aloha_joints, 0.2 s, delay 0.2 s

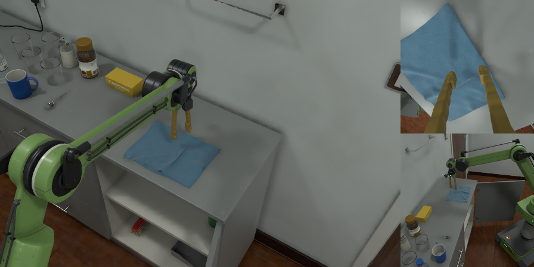R joints 41 38 105 1 90 -67, 693 -556 864, -1 0 -100, 44 -90 -1, 47. Torso joints 25. Camera -288 -367 1893, 67 -18 -72, -22 -97 3
[0.711, 0.664, 1.826, 0.009, 1.565, -1.165, 0.49, 0.025]

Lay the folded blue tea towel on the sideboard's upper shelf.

[0.711, 0.721, 1.825, 0.006, 1.559, -1.500, 0.49, 0.025]
